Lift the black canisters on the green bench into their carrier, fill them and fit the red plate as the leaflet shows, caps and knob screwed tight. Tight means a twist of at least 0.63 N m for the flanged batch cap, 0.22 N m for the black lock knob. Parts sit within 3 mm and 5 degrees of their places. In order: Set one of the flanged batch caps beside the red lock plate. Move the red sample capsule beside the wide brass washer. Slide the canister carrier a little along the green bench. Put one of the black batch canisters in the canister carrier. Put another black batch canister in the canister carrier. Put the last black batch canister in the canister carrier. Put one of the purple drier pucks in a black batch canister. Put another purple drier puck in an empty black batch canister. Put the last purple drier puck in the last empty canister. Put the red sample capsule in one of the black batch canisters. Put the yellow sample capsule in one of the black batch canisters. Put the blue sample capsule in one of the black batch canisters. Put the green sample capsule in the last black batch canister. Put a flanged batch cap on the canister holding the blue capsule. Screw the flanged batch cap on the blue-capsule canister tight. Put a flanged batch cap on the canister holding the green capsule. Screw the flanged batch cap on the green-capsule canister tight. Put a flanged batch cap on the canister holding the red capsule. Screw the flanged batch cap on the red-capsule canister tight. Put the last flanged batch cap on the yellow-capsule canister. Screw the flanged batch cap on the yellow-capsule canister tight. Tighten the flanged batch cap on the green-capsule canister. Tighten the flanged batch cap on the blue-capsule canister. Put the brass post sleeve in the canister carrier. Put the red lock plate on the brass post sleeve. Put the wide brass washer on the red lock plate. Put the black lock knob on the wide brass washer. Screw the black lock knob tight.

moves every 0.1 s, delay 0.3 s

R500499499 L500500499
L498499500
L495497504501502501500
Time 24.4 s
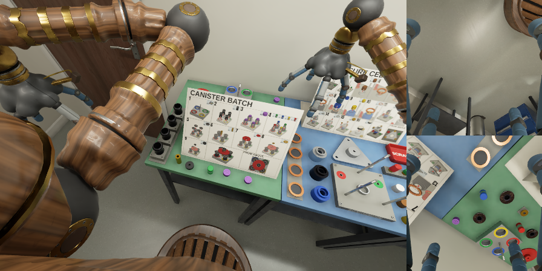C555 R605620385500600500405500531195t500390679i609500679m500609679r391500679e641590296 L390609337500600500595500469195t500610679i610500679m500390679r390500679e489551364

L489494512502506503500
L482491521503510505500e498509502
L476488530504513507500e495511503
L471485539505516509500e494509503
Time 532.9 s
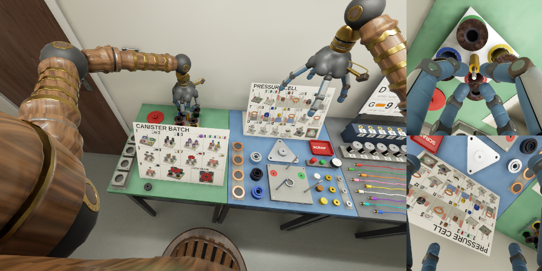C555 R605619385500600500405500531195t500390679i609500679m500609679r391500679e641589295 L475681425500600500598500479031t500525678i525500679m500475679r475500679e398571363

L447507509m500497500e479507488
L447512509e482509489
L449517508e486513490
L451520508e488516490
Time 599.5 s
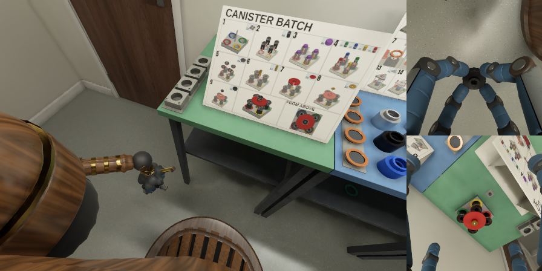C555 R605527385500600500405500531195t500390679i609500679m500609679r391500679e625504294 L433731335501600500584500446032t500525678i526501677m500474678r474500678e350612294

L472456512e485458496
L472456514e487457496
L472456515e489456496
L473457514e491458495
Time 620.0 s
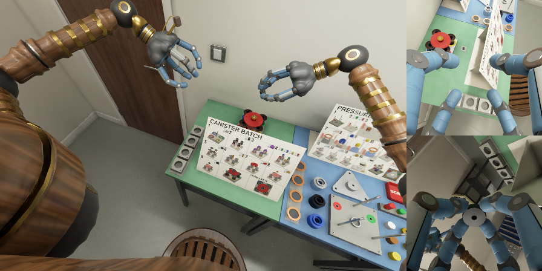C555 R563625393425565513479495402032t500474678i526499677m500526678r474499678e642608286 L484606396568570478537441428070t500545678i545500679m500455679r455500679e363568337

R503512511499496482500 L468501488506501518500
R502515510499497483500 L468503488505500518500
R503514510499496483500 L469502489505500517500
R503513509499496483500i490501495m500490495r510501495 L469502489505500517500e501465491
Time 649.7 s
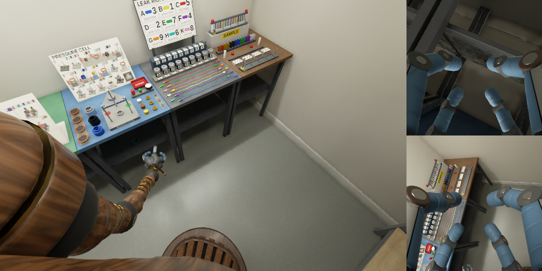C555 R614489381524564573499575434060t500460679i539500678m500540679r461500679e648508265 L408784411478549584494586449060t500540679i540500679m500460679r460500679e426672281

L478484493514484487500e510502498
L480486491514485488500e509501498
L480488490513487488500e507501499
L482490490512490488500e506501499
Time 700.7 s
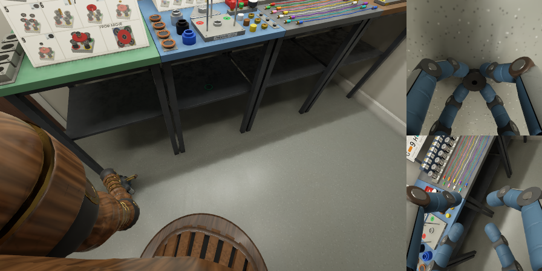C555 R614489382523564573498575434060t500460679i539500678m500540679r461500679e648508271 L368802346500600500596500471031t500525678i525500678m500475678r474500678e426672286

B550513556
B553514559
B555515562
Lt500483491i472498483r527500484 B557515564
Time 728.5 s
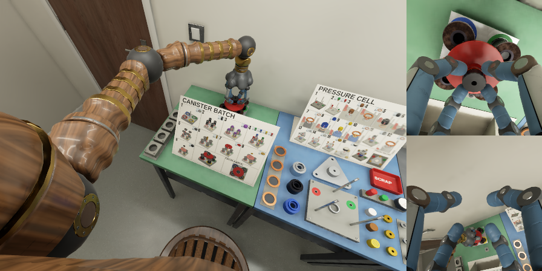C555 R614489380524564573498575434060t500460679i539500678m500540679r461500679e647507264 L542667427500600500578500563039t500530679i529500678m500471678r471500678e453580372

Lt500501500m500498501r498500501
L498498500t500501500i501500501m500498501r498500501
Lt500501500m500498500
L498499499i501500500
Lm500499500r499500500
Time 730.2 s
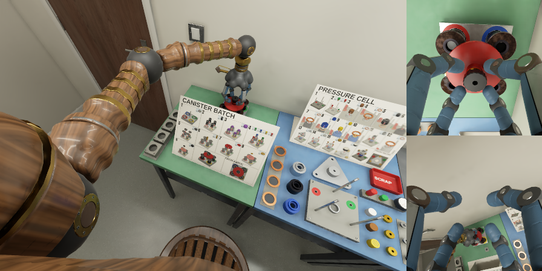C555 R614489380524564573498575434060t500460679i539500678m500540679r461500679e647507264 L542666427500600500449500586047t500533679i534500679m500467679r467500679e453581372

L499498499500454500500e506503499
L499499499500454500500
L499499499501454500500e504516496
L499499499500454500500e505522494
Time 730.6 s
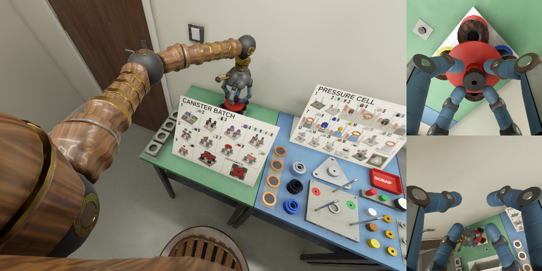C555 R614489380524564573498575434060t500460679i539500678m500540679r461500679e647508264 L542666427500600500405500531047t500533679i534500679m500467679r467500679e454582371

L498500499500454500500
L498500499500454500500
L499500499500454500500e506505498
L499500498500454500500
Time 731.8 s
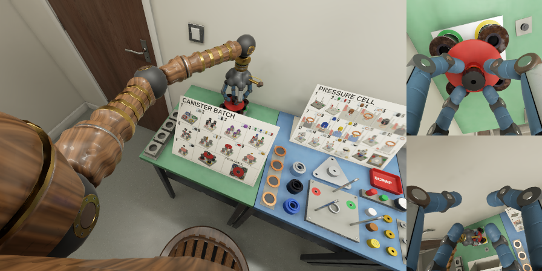C555 R614489380524564573498575434060t500460679i539500678m500540679r461500679e647507264 L542666427500600499527499404047t500533679i534500679m500467679r467500679e455595368

L498499499500454500500
L498499499500454500500e504506497
L499499499501454500500t500496500i496500500m500504500r504500500e507510496
L499499499501453500500t500490500i490500500m500509500r510500500e514525489
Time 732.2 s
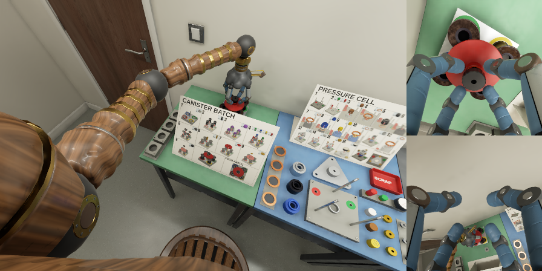C555 R614489380524564573498575434060t500460679i539500678m500540679r461500679e647508264 L542666427500600499584500446047t500533679i534500679m500467679r467500679e455598367

L499500499500457500500t500488500i488500500m500512500r512500500e518529486
L498501498500475500500t500497499i497500499m500502499r502500499
Lt500497497i494500496m500506496r506500496
L498501499t500491494i486500491m500513492r513500492
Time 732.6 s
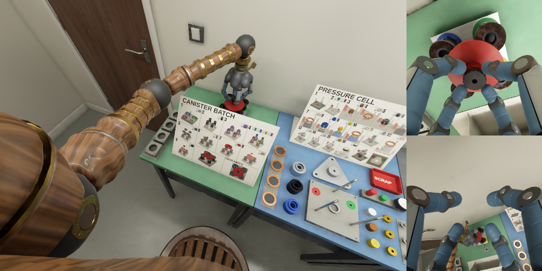C555 R614489380524564573498575434060t500460679i539500678m500540679r461500679e647508264 L542665427501600499599499513034t500527680i527500680m500473679r473500680e459607364

L498500499500500500500t500487492i480499489m500518490r518500490
Lt500487493i482499490m500517491
Lm500516492
L499498499500505501500t500488494e503492502
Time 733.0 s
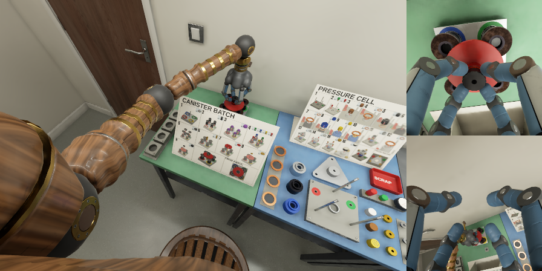C555 R614489380524564573498575434060t500460679i539500678m500540679r461500679e647507264 L542666427501600500598499520032t500526678i527500678m500474677r475500678e459609363

L499499499500523500500e497480509
L498499499500541500500
L497499499500547500500i483501492m501516492e498484506
L498499499500547500500
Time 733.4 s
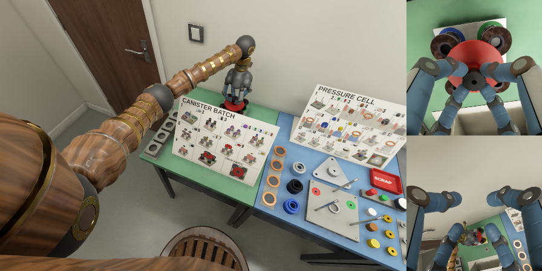C555 R614489380524564573498575434060t500460679i539500678m500540679r461500679e647507264 L542666427500600500600500504032t500526677i526499677m499474677r475501677e458605365

L498499499500547500500
L498499499500547499500
L498499499499546499500i482502491e502490503
L498499499499546500500
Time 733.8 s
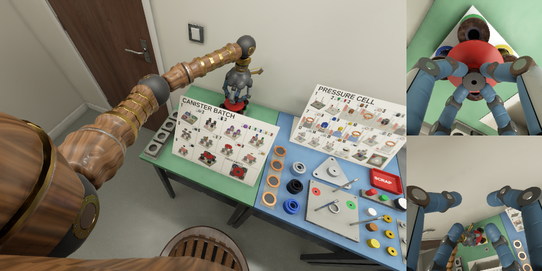C555 R614489380524564573498575434060t500460679i539500678m500540679r461500679e647507264 L542666427500600500578500437032t500526678i526499678m499474677r475501677e456600367

L498499499500546500500
L499499498500546500500e503492502
L498499498500546500500
L498499498500546500500
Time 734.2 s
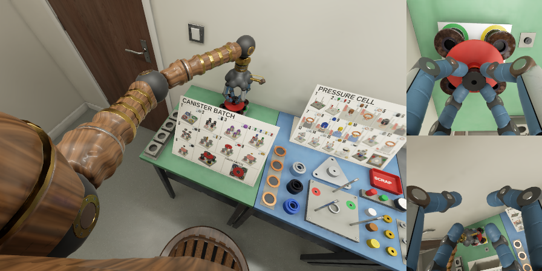C555 R614489380524564573498575434060t500460679i539500678m500540679r461500679e647508264 L542666427500600499517499401032t500526678i526500678m500474677r475501677e455597368

L498499498500546500500e504492502
L498499498500547500500
L498499498500547500500
L498499498500546500500m502517492r516501492e505494502
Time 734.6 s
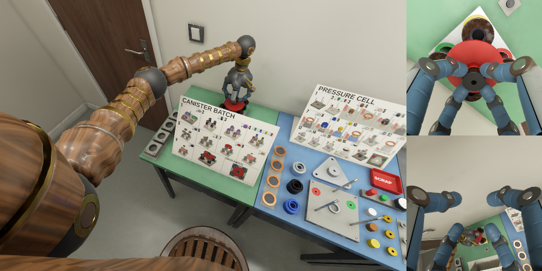C555 R614489380524564573498575434060t500460679i539500678m500540679r461500679e647507264 L542666427500600500448500415032t500526677i526499678m500474677r475500677e454594369

L498499498500546501500
L498499498500546501500
L498499498500546500500e505494502
L498499498500546500500
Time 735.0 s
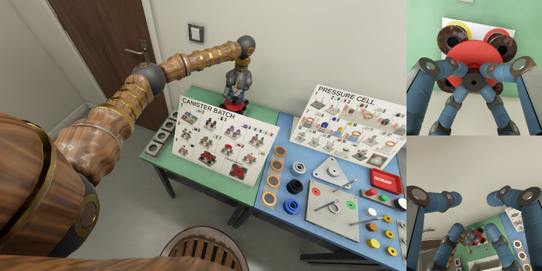C555 R614489380524564573498575434060t500460679i539500678m500540679r461500679e647508264 L542666427500600500404500471032t500525677i526499678m499474678r475500677e454591369

L498499498500546500500
L498499498500546500500e507495502
L498499498500546501500i483503491m503517491r517500491
L498499498500546500500
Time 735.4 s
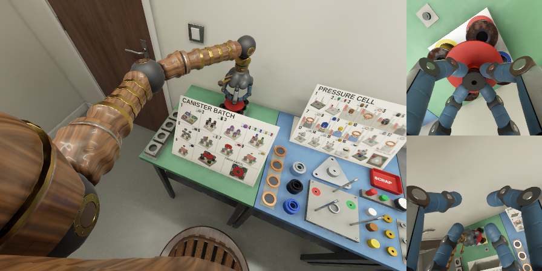C555 R614489380524564573498575434060t500460679i539500678m500540679r461500679e647507264 L542666427500600501409500541032t500526677i526499677m499474677r474501678e453589370

L498499499500546500500e505496501
L497499499500546500500
L497499499500546500500
L498499499500546500500e505496500
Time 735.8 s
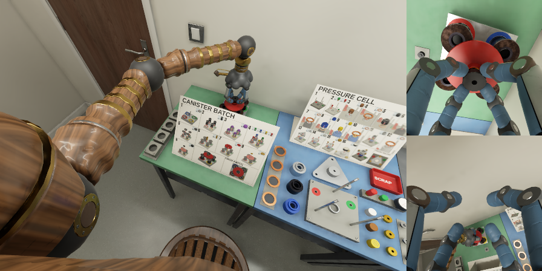C555 R614489380524564573498575434060t500460679i539500678m500540679r461500679e647507264 L542666427500600500458500591032t500526678i526500677m499475677r474501678e453587371

L498499499500546500500
L498499499500546500500t500493497i490502495m502510495r510500495
L498499499500546500500t500499499i498500499m500502499r502500499e504496500
L498499499500543500500t500501500i501500500m500499500r499500500
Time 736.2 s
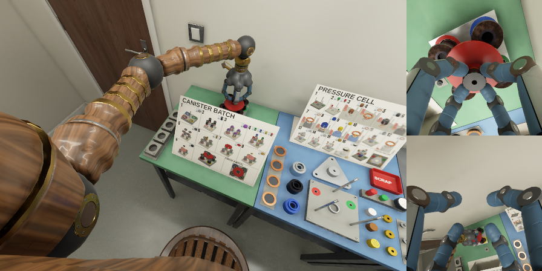C555 R614489380524564573498575434060t500460679i539500678m500540679r461500679e647508264 L542666427500600500528500596032t500526678i526500677m499475677r474501677e453585371

L498500499500527500500t500501500i501500500m500498500r499500500
Lt500501500i502500500m500498500r498499500
Lt500502500i502500500m500497500r498499500
Lt500503499i503500500m500497500r497499500
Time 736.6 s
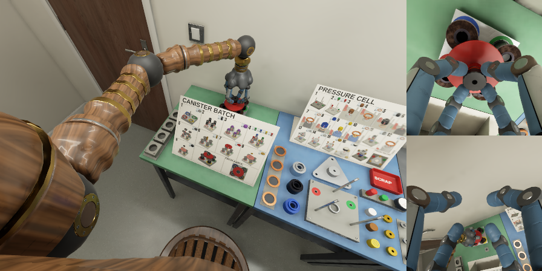C555 R614489380524564573498575434060t500460679i539500678m500540679r461500679e647507264 L542666427500600500577500564036t500528678i528500678m499473677r472502678e453584371

hold
L499499499501499500500t500502500i502500500m500498500r497500500
L499498499501484500500i502500501m501497501
L499498499500465500500t500501501i502500501r498500501
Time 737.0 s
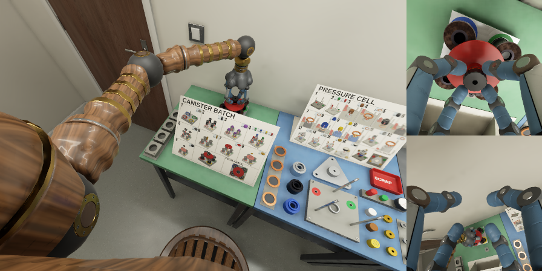C555 R614489380524564573498575434060t500460679i539500678m500540679r461500679e647507264 L542666427500600500577500563041t500531677i530500678m499470677r470501678e453584371

L499499499500456500500t500501501i502500501m501497501r498499501
L499499499500454500500t500501501i502500500
L498498499500454500500
L499499499500454500500i501500500e506505498
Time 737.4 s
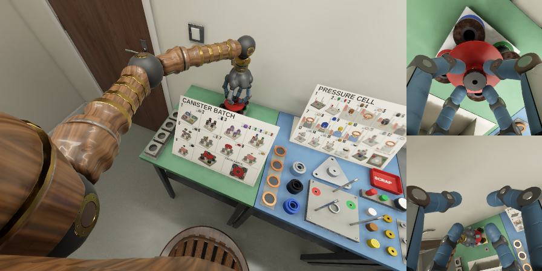C555 R614489380524564573498575434060t500460679i539500678m500540679r461500679e647507264 L542666427500600500542500591046t500533678i532500679m500468678r467500679e453586371

L499500499500454500500
L499499499500454500500e506504498
L499499499500454500500
L499499499500454500500
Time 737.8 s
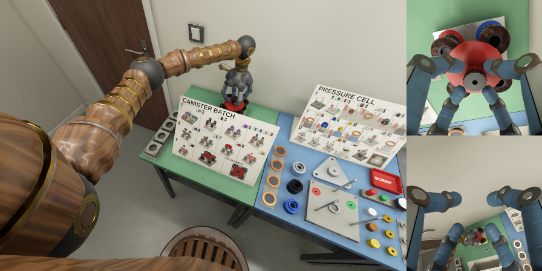C555 R614489380524564573498575434060t500460679i539500678m500540679r461500679e647507264 L542666427500600500472500596047t500533679i534500679m500466678r467500679e453588370

L498500499500454500500e507505499
L499499499500454500500
L499498499500454500500
L499499499500454500500e506504498
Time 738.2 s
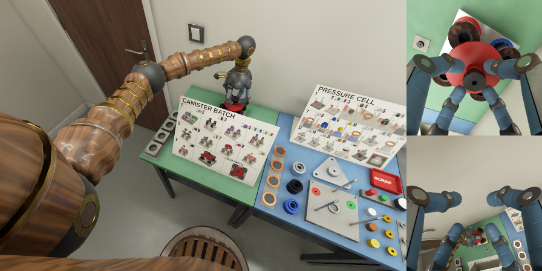C555 R614489380524564573498575434060t500460679i539500678m500540679r461500679e647508264 L542666427500600500416500554047t500533679i534500679m500466678r467500679e454591370

L499499499500454500500
L499500499500454500500
L498500498500454500500e506505498
L498499499500454500500
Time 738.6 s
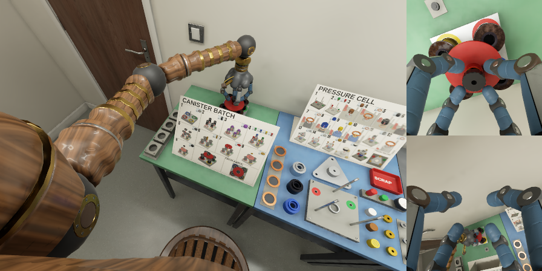C555 R614489380524564573498575434060t500460679i539500678m500540679r461500679e647507264 L542666427500600500401500485047t500533679i534500679m500466678r467500679e454593369

L499499500500454500500
L499500499500454500500e507506498
L498499499500454500500
L498498499501454500500
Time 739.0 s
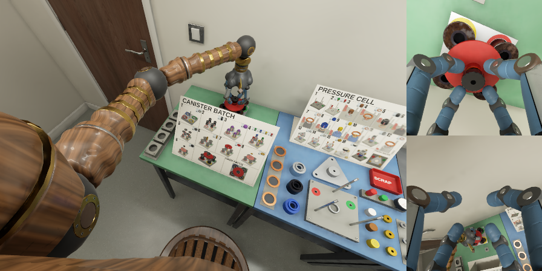C555 R614489380524564573498575434060t500460679i539500678m500540679r461500679e648508264 L542666427500600499436499423047t500533679i534500679m500466678r467500679e455596368

L499499498500454500500e506506497
L499500499500453500500
L499499499500453500500
L499499499500452500500e506506497
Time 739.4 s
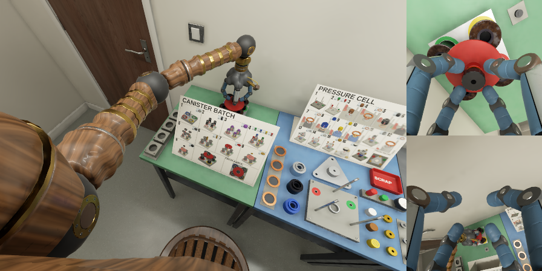C555 R614489380524564573498575434060t500460679i539500678m500540679r461500679e647507264 L542666427500600499502499400047t500533679i534500679m500466678r467500679e456599367

L499499499501452500500
L499499499501452500500
L499499499500452500500e507506496
L498500498500452500500t500496500i496500500m500503500r504500500
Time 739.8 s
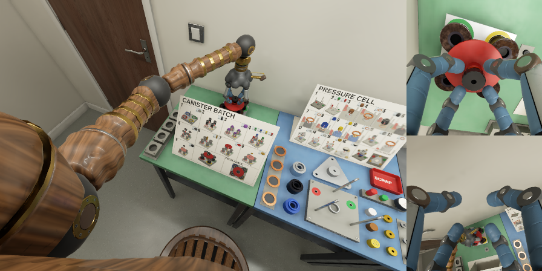C555 R614489380524564573498575434060t500460679i539500678m500540679r461500679e647507264 L542666427500600499570500428047t500533679i534500679m500466678r467500679e457603366

L498500499500452500500t500490500i491500500m500508500r509500500
L499499499500455500500t500488500i488500500m500511500r512500500
L498499499501473500500t500494500i489500500m500511500r507500500
L498500499501492500500t500497499i498500499m500501500r502500499
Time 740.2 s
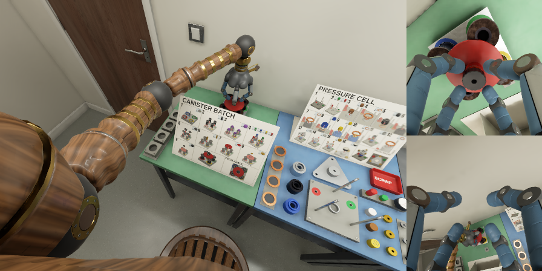C555 R614489380524564573498575434060t500460679i539500678m500540679r461500679e647507264 L542666427501600499600499495041t500529679i530500679m500469679r470500679e459607364

Lt500492495i490500494m500508495r509501494
Lt500486493i483500490m500515491r517500491
L498500499500504500500t500482490i477500487m500520488r522500488
L499499499500521500500t500483491m500519489e498483508
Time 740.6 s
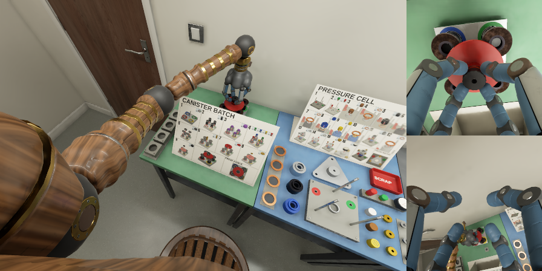C555 R614489380524564573498575434060t500460679i539500678m500540679r461500679e647507264 L542666427501600500598499520034t500527680i527500680m500474679r474500679e459609363

L498500499500539500500m501519490e495476511
L497500499500547500500i478502489
L497499499500549500500
L498499499500549500500e502489504
